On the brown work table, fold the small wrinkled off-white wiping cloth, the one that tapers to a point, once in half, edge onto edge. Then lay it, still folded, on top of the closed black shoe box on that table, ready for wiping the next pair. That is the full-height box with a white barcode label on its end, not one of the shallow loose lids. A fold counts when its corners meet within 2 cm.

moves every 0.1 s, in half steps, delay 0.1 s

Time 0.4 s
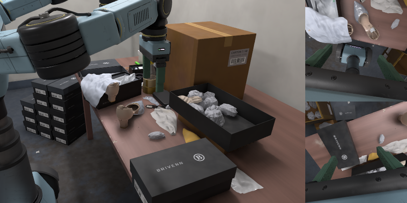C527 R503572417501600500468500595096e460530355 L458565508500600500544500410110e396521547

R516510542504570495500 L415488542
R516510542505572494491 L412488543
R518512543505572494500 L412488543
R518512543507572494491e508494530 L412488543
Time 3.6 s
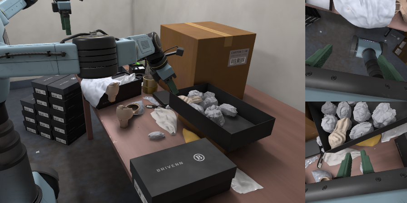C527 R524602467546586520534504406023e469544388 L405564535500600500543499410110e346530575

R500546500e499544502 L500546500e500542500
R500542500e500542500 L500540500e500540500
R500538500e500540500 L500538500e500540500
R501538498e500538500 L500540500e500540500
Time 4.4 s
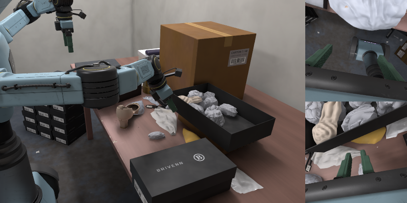C527 R524622467546586520534504406023e469563388 L405583535500600500543500410110e346548575

R500540500e500540500 L500540500e500542500
R500542500e500542500 L500540500e500542500
R500542500e500542500 L500542500e500542500
R500542500e500542500 L500542500e500542500
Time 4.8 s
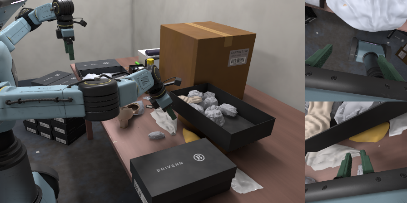C527 R524630467546586520534504406023e469572388 L405592535500600500543499410110e346557575

R500540500e500542500 L500540500e500540500
R500532500e500536500 L500532500e501536498
R500520500e500526500 L500520500e501526498
R500508500 L500508500
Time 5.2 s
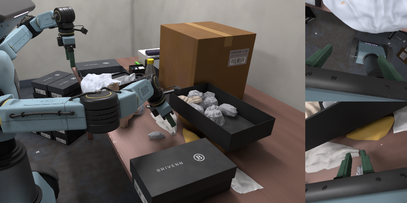C527 R524638467546586520534503406023e469581388 L405600535500600500543500410110e346566575

R500500500
hold
hold
hold
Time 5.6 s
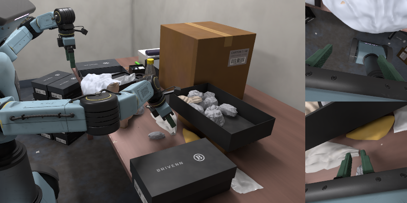C527 R524639467546586520534503406023e469582388 L405600535500600500543500410110e346567575

R500504500
R504518502
R506534505
R508542506499502502500
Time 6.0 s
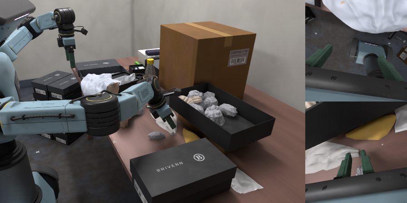C527 R525641467546586520534504406023e469583388 L405600535500600500543500410110e346567575

R508542506
R506536505
R505528504
R501516503
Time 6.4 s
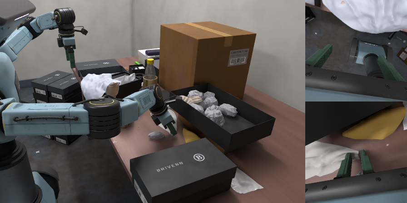C527 R526649468546587519533504406023e470588391 L405600535500600500543500410110e346567575

R499508502
R500506500
R500506500500500500478
hold
hold
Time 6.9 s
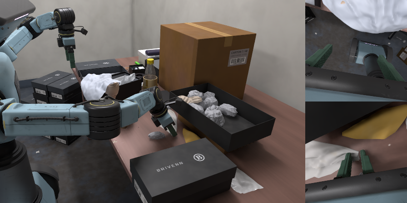C527 R526651469546587519533504406022e470589392 L405600535500600500543499410110e346567575

hold
hold
hold
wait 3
R495490506496498500500
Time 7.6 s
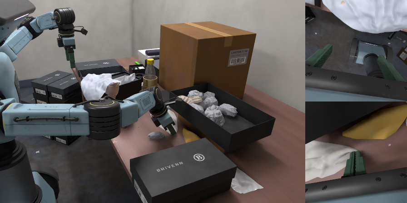C527 R526651469546586520533504406002e470589392 L405600535500600500543499410110e346567575

R490470517496496498500
R485444533497494497500
R478434543495492496500
R472430555494492495500
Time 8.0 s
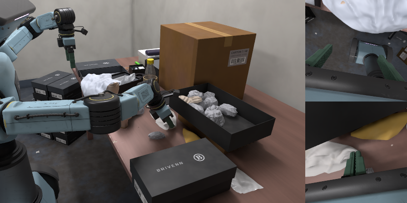C527 R524642474547586519536501407002e469586394 L405600535500600500543500410110e346568575

R472432566494492495500
R471438577494490493500
R471452583494490493500
R473480587494490493500
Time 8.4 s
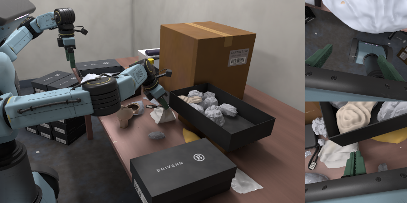C527 R518629489549585518542495410002e467579406 L405600535500600500543500410110e346567575

R479506585494490493500
R485532581494490493500
R489544576494490493500
R491552568494490493500
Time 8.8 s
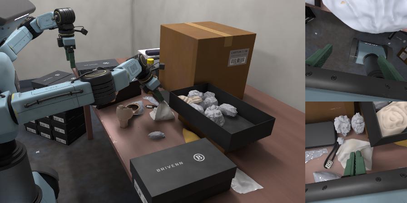C527 R513632507552584518548489413002e461580424 L405600535500600500543500410110e346567575

R494556557496492494500
R497556540498494495500
R498550528
R500536515499498497500
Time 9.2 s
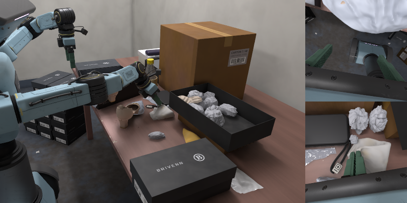C527 R512643518554582518552484416002e452589440 L405600535500600500543500410110e346567575

R499522506
R499510502
hold
hold
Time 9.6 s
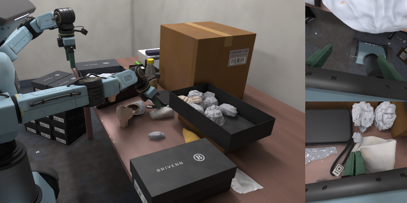C527 R512647520554582518553484417002e449593443 L405600535500600500543500410110e346567575

hold
hold
R500500500500500500524
hold
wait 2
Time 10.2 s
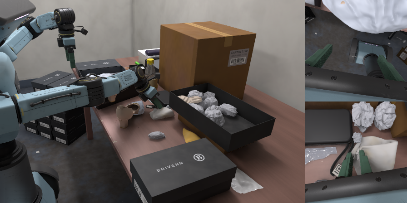C527 R512647520554582518553484417024e449593443 L405600535500600500543499410110e346567575

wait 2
R500490500500500500504
R499470502
R501456494505498503493
R506456478513494506500
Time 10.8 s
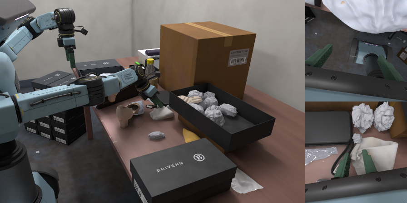C527 R512645520554582518553484417030e449592443 L405600535500600499543499410110e346568575

R514468460519492511480
R514484449524490515500
R514496449524490515493
R512500459518492513500
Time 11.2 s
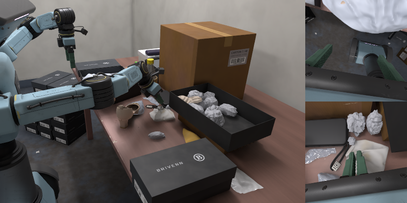C527 R514637513548582531558498418006e461586425 L405600535500600499543499410110e346568575

R506502477510496507500
R504500491504498502500
hold
R500500500
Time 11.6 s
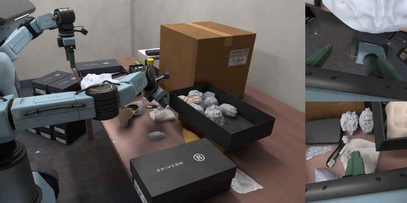C527 R516637507542581541561508421000e466587414 L405600535500600499543499410110e346568575

hold
R501514498499500502500
R503534493
R501546498
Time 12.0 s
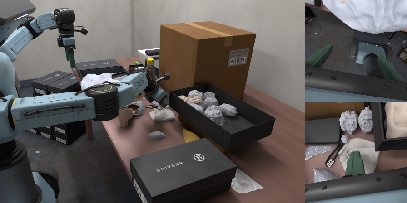C527 R516639506541582540561508421000e466588414 L405600535500600500543499410110e346567575

R497546512
R494534528
R491520533
R490508535
